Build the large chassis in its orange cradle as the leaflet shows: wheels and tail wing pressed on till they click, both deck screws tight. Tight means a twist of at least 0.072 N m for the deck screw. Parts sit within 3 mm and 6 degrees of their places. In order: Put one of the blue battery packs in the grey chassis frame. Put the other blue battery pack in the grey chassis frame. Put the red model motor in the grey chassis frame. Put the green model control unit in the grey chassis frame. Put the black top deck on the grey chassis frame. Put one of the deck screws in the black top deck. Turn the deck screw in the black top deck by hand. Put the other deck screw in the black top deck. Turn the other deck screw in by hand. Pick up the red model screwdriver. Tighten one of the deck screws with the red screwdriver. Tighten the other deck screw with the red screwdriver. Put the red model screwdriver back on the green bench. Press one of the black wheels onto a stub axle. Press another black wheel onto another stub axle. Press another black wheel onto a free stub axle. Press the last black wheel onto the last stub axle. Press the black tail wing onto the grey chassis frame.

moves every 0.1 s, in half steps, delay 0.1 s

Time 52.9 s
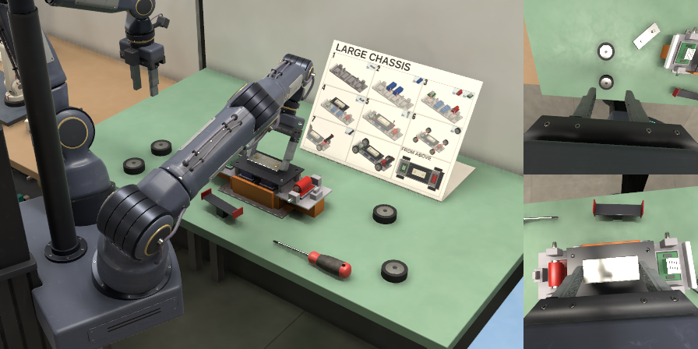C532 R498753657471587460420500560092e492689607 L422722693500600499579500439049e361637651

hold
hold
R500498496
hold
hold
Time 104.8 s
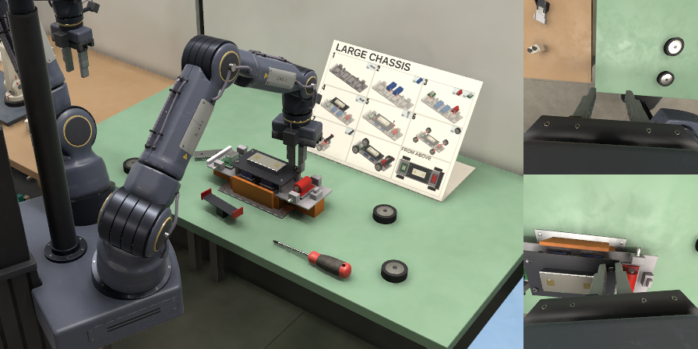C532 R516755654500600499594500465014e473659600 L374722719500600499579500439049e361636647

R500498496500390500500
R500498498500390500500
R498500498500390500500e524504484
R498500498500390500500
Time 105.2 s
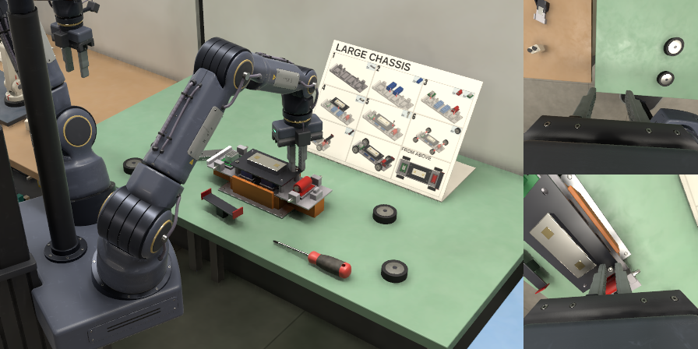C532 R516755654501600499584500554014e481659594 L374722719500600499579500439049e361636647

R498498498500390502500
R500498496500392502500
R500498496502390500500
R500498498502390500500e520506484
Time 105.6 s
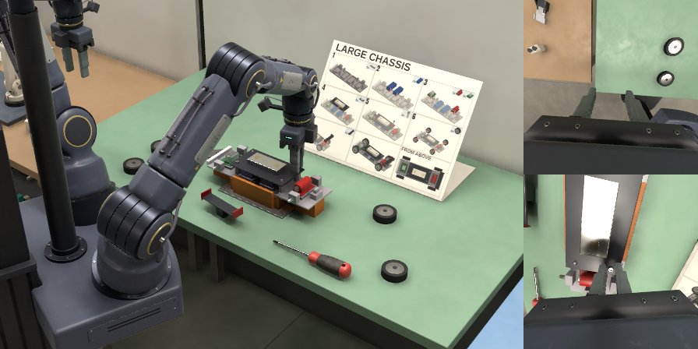C532 R516755653500600500517500599014e487661590 L374722719500600499579500439049e361636647

R500498498500392500500
R500500498500392500500
R500498498500392500500
R500498496500394500500
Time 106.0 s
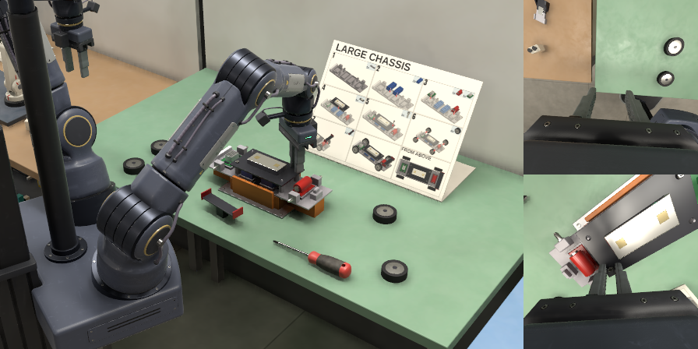C532 R516755653500600500449500586014e490662588 L374722719500600499579500439049e361636647

R500498498502422500500
R498500498502452500500
R498500496500466500500
R498500496500468500500e528522486
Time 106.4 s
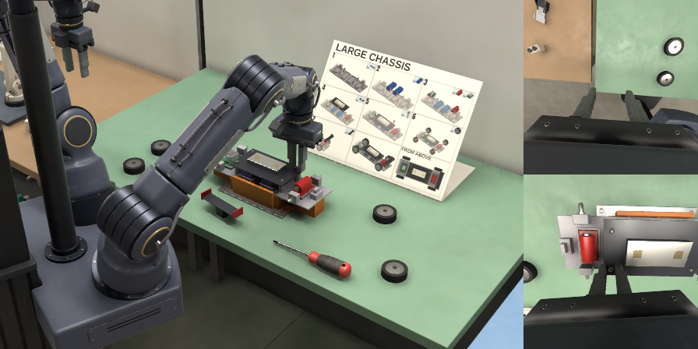C532 R517755653500600501412500548014e494664585 L374722719500600499579500439049e361636647

R498500498500468500500e556548470
R498502496500468502500e574574462
R502498496500474500500e568582466
R502496498502486500500
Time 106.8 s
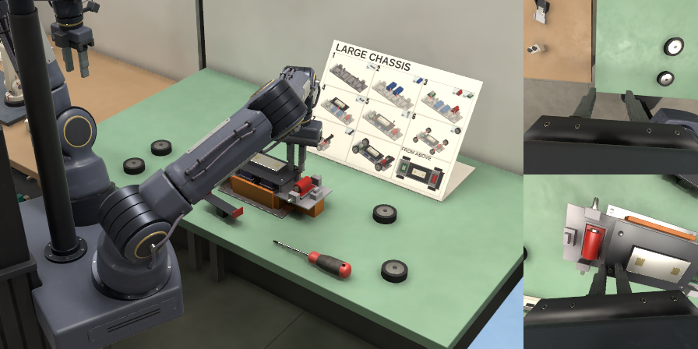C532 R516755653500600500403499526014e504673579 L374722719500600499579500439049e360637647

Re514520494
hold
R498500498500500500486
hold
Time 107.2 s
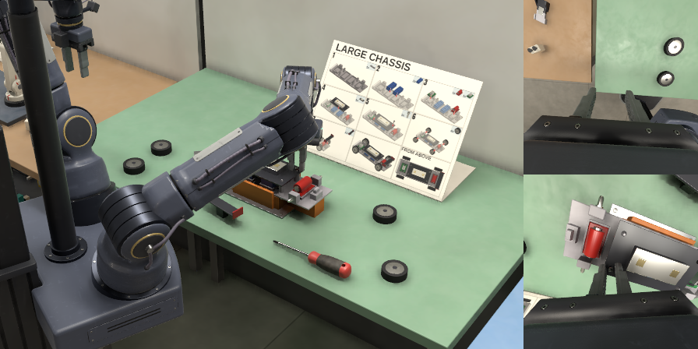C532 R517755653500600501402500522014e510680577 L374722719500600499579500439049e361636647

hold
hold
hold
hold
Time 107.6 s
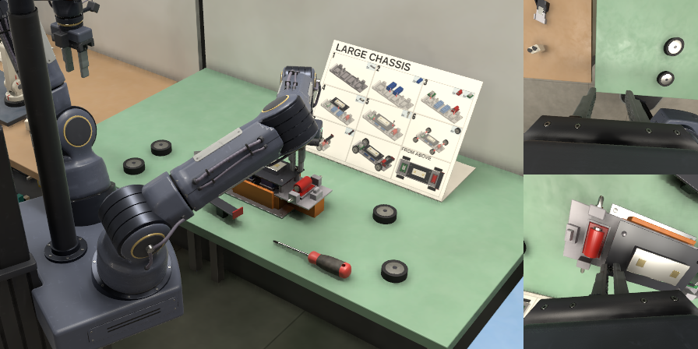C532 R517755653500600501402499522008e510680577 L374722719500600499579500439049e361636647

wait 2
R500498498500546500500
R500498498500592500500
R500498498500608498500
R500498498500608498500
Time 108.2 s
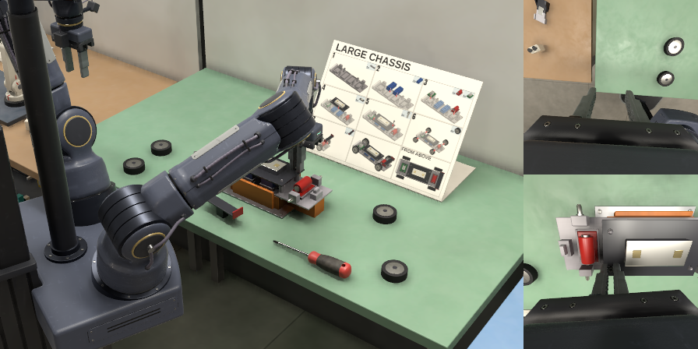C532 R516755653500600501421499561008e508678577 L374722719500600499579500439049e361636647

R500498498500610500500
R500498498500610500500e488486508
R500498498500608500500
R500498496500608500500
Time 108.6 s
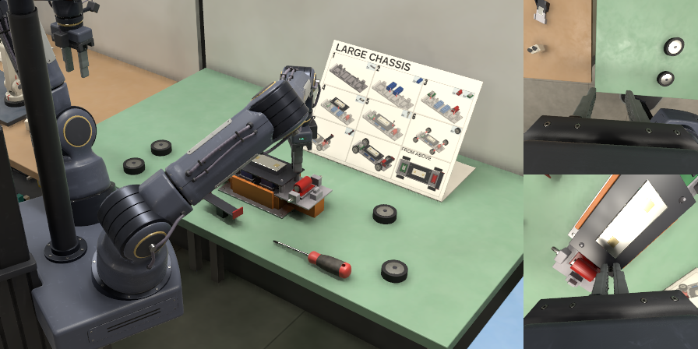C532 R516755653500600500491500600008e505674579 L374722719500600499579500439049e361636647

R500498496500610500500
R500498496500612500500
R500498496498610500500
R500498496498610500500e484488512
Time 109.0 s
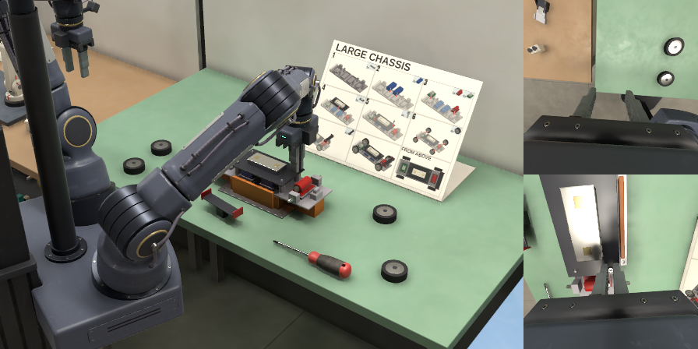C532 R516755654500600500567500574008e501670581 L374722719500600499579500439049e361636647

R500498496498610500500
R500498496500612500500
R498498496500610498500
R498498496500608500500
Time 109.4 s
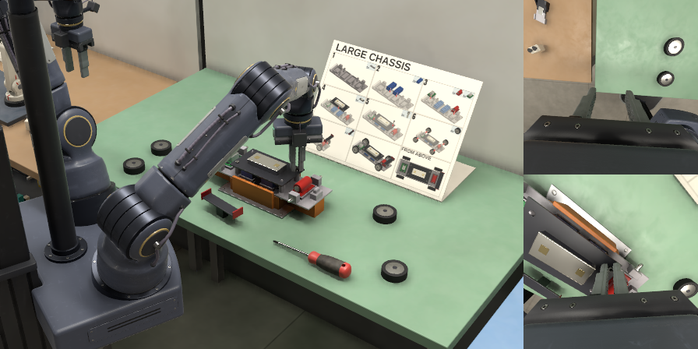C532 R516755654500600500600500502008e497667583 L374722719500600499579500439049e360636647

R498498496500610500500
R500496496500608500500
R500496496498610500500
R500496498500612500500
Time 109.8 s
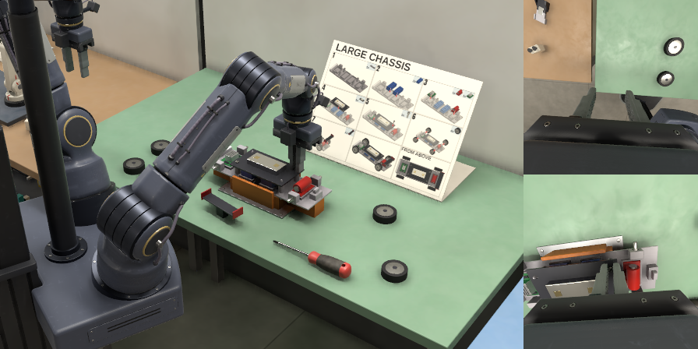C532 R516755654499600500569500428008e492663586 L374722719500600499579500439049e360636647

R500496498500610500500e482492512
R500496498500610500500
R500496498500608500500
R500496498500610498500
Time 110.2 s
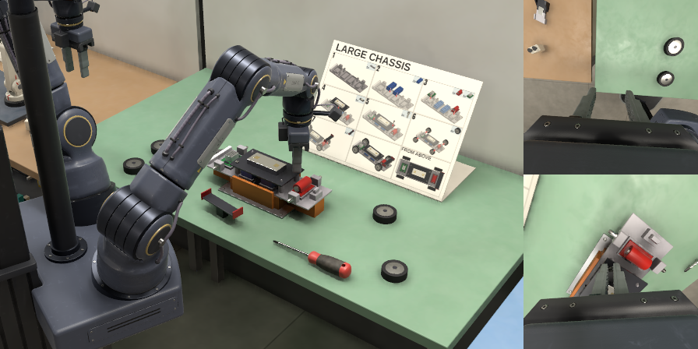C532 R517755654499600500494500400008e488661589 L374722719500600499579500439049e360636647

R500496498500610498500
R500496498500610500500
R500496498500610500500
R500496498500608498500
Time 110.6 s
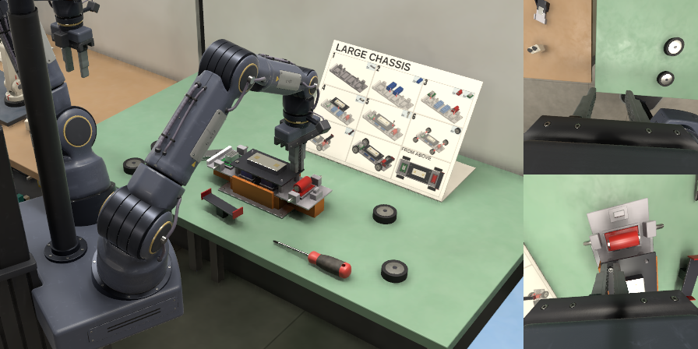C532 R517755654499600500417499444008e480659594 L374722719500600499579500439049e360636647

R500496496500610498500
R500496496500610500500
R500496498500610500500
R500498498500602498514
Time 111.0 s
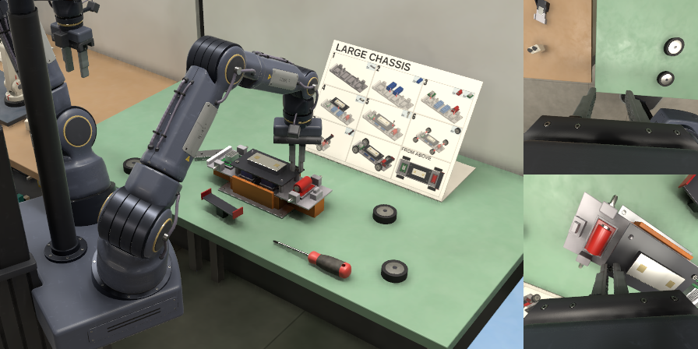C532 R517755653499600501401499513008e476659598 L374722719500600499579500439049e360636647

R500496498500564498506e472502520
hold
R500496498500504500500
hold
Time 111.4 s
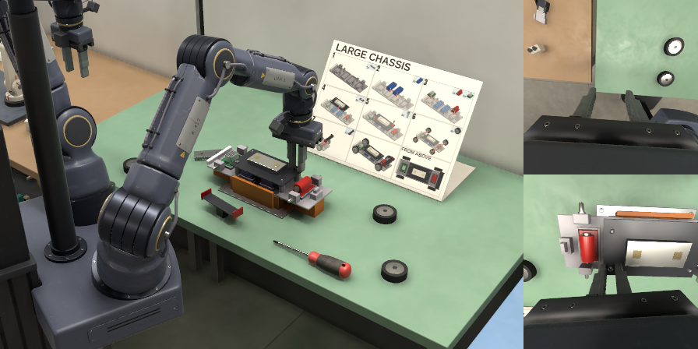C532 R517755653500600501413500550014e470659601 L374722719500600499579500439049e360636647

hold
hold
R498500496500454500500
R498500496500408500500
R500498496500392500500
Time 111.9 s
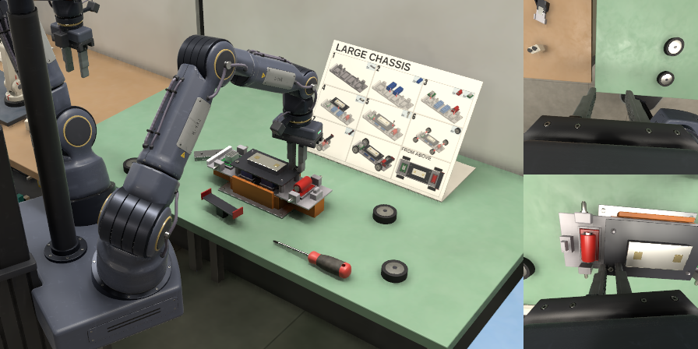C532 R517755653500600501408500538014e471659600 L374722719500600499579500439049e361636647

R500498498500390500500
R500498498500390500500
R500498498500392500500
R498498498500390500500
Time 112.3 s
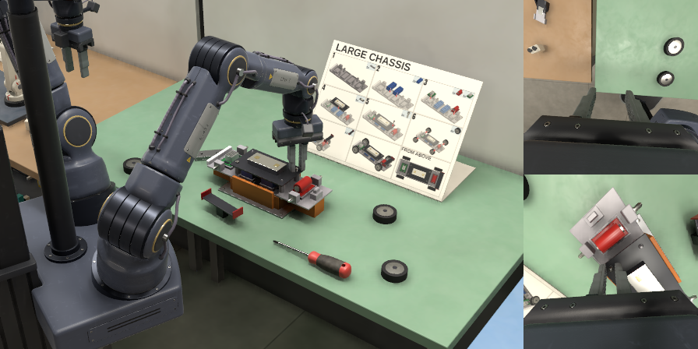C532 R517755653500600500409500459014e477659596 L374722719500600499579500439049e361636647

R498498498500392500500
R498500496500392502500
R500500496500390502500
R500498498502392500500
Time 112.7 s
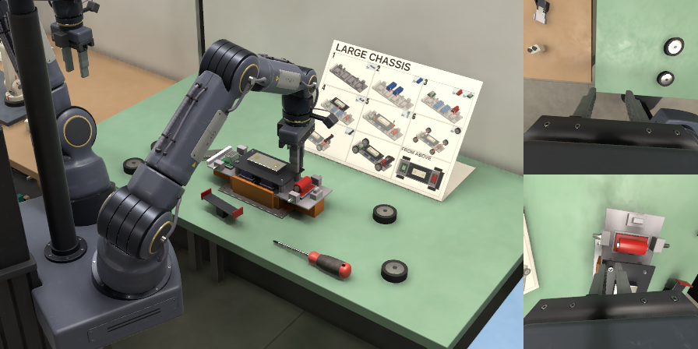C532 R517755654499600500469499405014e483660592 L374722719500600499579500439049e361636647

R500498498502392500500
R500498498500392500500
R500498498500390500500
R498498496500392500500
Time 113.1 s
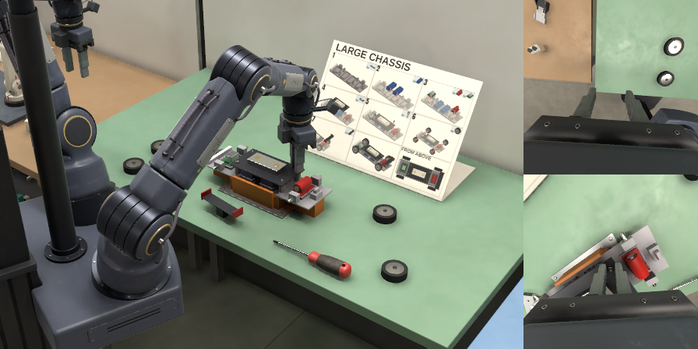C532 R516755654499600500548500412014e488662589 L374722719500600499579500439049e361636647

R498498496500392500500
R498498498500390500500e528518484
R500500498500390500500
R500500496500390500500
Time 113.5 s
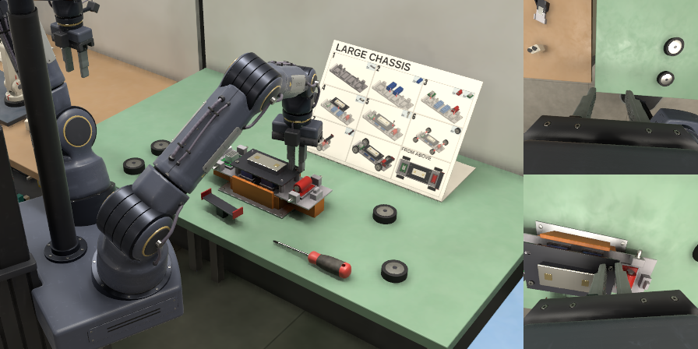C532 R516755654500600499597500476014e494664585 L374722719500600499579500439049e361636647

R500500498500392500500
R498500498500392500500
R498498498500392500500
R500498496500390500500
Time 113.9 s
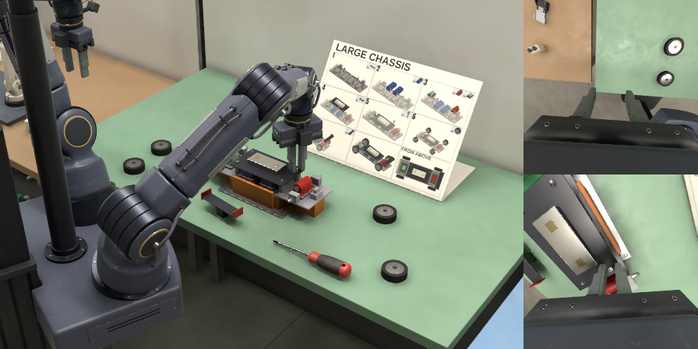C532 R516755654500600499578500563014e499668582 L374722719500600499579500439049e361637647

R500498498500390500500
R500500498502392500500
R498500498502390500500
R498498496500388500500
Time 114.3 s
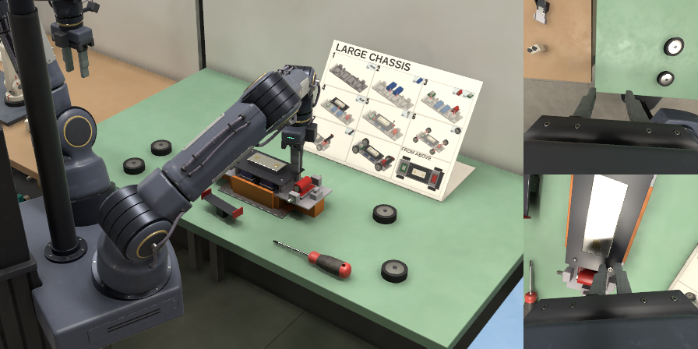C532 R516755653501600500518500598014e502671580 L374722719500600499579500439049e361637647

R500498498500390500500e520524492
R500498498500388500500
R500500496500390500500
R500498498500392500500
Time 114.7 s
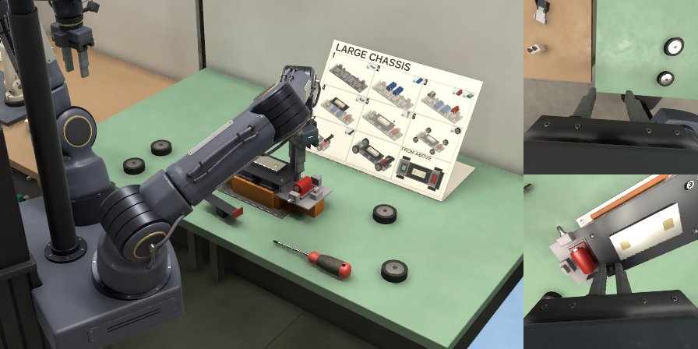C532 R516755653500600500439500579014e506675578 L374722719500600499579500439049e361636647

R500498498500396500500e518528492
R498498498500434500500
R500500496500478500500
hold
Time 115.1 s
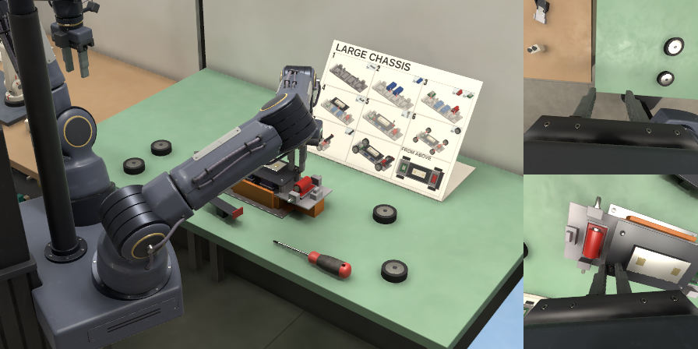C532 R517755653500600500403500524014e509680577 L374722719500600499579500439049e361637647

R498498498502500500486
hold
R500498498
hold
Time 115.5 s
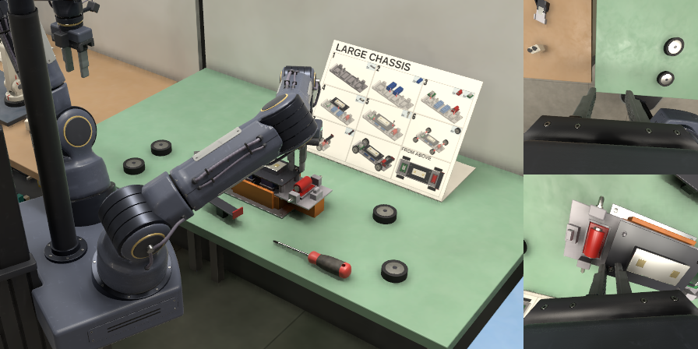C532 R517755653500600501402500522014e509680577 L374722719500600499579500439049e360637647

hold
hold
hold
hold
R500500498500546500500
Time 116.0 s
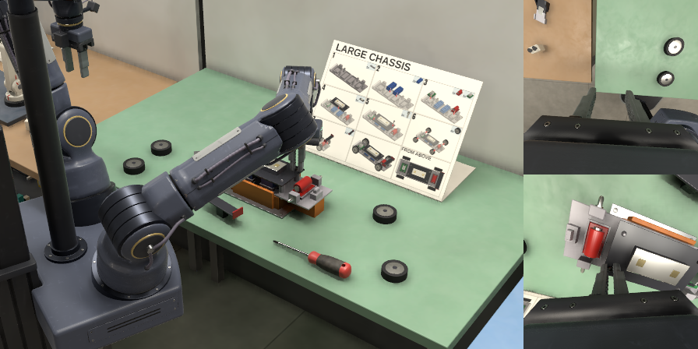C532 R517755653500600501402500522008e509680577 L374722719500600499579500439049e360637647

R500500498500592500500
R500500496500610500500e490486506
R500500496500608500500
R500500496500608500500
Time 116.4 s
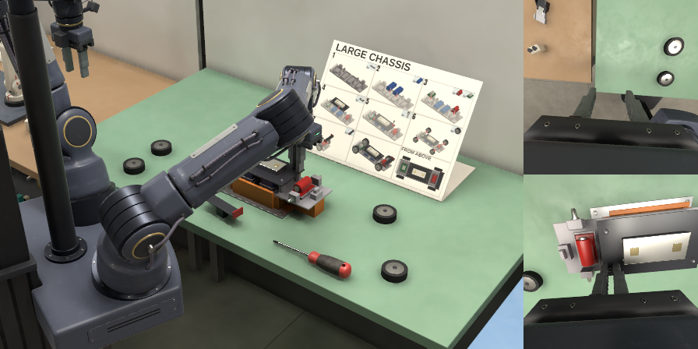C532 R516755653500600501428500569008e507677578 L374722719500600499579500439049e361637647

R500498496498608500500
R500498496498610500500
R500498496500610498500
R500498496500608498500
